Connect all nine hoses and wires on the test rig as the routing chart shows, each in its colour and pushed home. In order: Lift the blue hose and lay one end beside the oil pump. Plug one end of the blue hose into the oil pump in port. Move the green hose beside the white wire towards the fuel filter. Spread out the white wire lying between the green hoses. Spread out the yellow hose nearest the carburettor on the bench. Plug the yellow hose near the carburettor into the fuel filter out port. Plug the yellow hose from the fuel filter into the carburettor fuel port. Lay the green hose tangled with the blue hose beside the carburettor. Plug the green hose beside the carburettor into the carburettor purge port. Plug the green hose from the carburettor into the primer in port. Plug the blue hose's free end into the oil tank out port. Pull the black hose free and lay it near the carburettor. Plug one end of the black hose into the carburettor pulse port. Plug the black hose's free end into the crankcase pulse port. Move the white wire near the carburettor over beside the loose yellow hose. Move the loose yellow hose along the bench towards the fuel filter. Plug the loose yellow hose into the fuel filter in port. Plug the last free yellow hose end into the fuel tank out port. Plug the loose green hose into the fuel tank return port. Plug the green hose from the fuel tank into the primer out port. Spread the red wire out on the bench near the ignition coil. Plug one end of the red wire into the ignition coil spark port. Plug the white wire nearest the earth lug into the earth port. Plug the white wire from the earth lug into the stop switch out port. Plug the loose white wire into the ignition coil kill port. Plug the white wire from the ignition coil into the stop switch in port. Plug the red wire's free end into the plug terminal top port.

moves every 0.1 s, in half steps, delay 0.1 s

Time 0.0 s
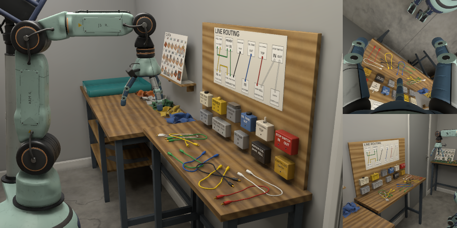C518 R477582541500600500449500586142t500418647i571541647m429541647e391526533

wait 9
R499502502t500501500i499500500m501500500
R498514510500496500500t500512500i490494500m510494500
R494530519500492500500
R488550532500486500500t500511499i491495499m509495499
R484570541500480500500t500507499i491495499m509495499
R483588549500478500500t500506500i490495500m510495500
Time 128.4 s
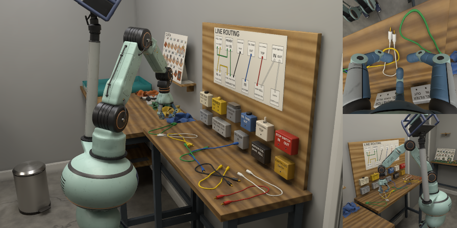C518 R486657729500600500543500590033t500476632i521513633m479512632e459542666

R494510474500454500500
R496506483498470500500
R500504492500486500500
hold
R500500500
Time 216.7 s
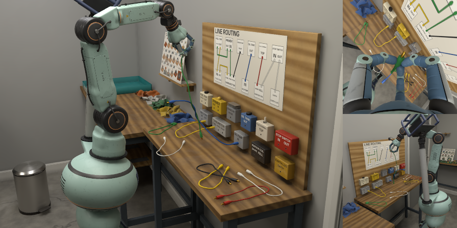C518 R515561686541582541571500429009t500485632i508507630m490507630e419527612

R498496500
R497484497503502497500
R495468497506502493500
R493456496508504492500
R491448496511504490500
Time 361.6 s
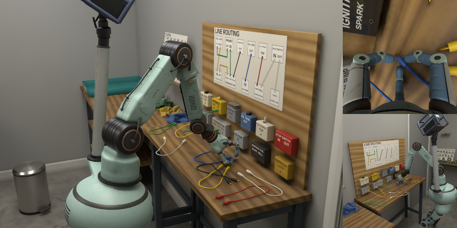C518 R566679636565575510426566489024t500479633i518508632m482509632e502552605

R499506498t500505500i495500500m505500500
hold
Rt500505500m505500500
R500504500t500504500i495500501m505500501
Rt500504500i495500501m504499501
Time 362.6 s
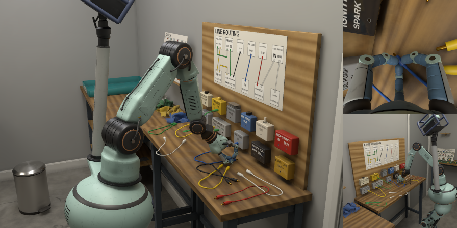C518 R565679635565575510426566488009t500488632i512505632m488505632e502552605

hold
R500502498500500492500t500502499
R500500498502500484500
R498498500503500480500m513496491
R498498501503500478500t500501501i487496491m513497491
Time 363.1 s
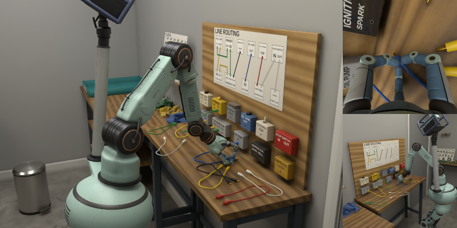C518 R565679635569572511429570489007t500492628i512504632m487504632e502553606

R498498501504500476500
R500496500503500478500
R498492500503500486500
R498486500
R500480500500500502500i487497490
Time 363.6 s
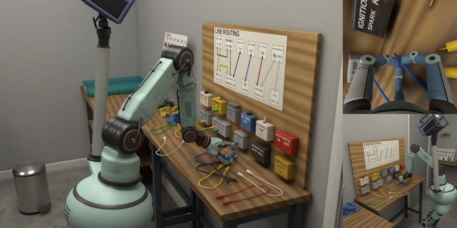C518 R565677635581557513443582491007t500491629i512504632m488504632e503557610

R500476500498500508500m514497491
R500474500498500510500
R500478500498500508500t500500501i486497490m514498490
R500486500499500506500
R500492500
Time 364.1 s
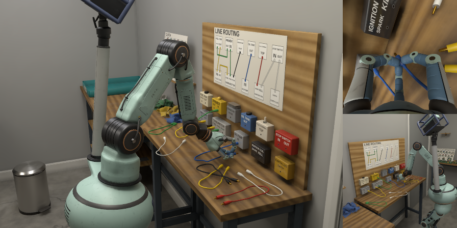C518 R565671635577562512438578490007t500492629i512505632m488504632e499550606

hold
Rm515498490
hold
Ri486497489
R500498500t500500502
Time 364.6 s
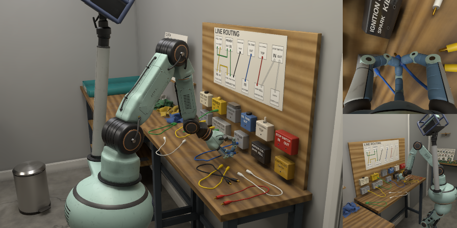C518 R565671635577563512438578490007t500492629i512504632m488504632e498549605

R501492502501498494500t500499502
R505484505502494490500m515498489
R508472510504490484500
R509460514505488479500
R507442522506482475500m515499490
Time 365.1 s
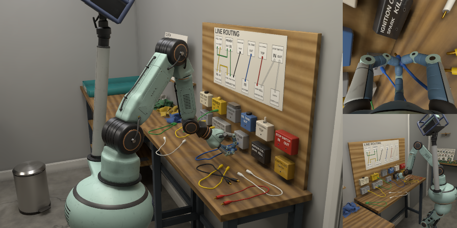C518 R567666637581556517446583489008t500490631i512505632m488504632e498549604

R508426529508478475500
R503422530506478483500
R499426529502482492500
R505446524497490503500
R515470516495496513500i485499490m514496490
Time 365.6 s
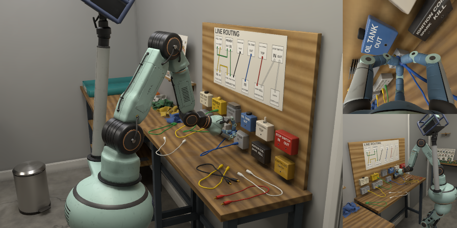C518 R568648644584542533461591485008t500490631i513504632m489506632e492542597

R520486511497498512500
R521496507
R513500505
hold
Rm513495489
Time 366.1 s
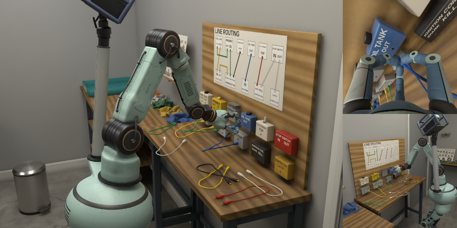C518 R572644647581548534455588482008t500490631i513504632m489506632e489539594

Ri484500490
hold
hold
hold
hold
Ri484500490
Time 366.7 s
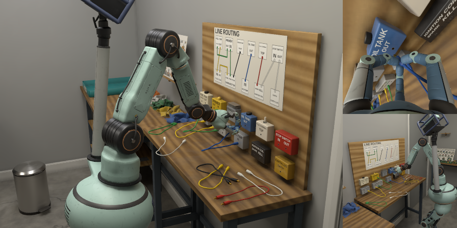C518 R572644647581548534455588482008t500490631i513504632m488506632e489539594

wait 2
R499504494497508503500i484501490
R499510487496516509500m513494490
R497514485497524514500m513494489
R496514481496530516500
R495516478496532518500
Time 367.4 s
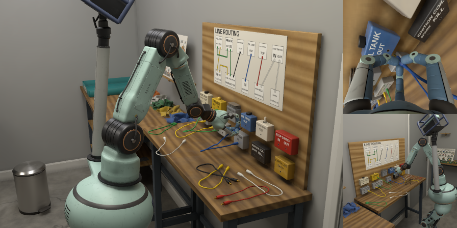C518 R571646645581553524449584485008t500490631i512504632m488506632e489539595

R495518478496532518500
R497520479498532518500
R497520479498534518500
R495518478500534516500i486498490m515496489
R495520478502532517500i487496490
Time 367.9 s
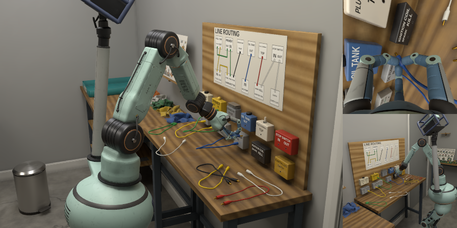C518 R570651639576565501435576500008t500490631i511507632m487504632e489541598

R496528481501528515500m516497489
R497536485501522513500
R498538491502514509500m516498489
R499538494501508504500i488495490
R500534498
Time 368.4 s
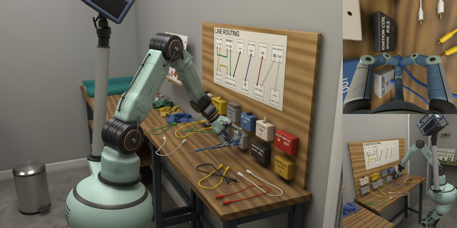C518 R569658633564575484427566518008t500490631i510508632m487504632e493545602

R500532500i488495491
R498532500i488495491m515499490
R500532498
R500532498i488494491
R500532498m516500490
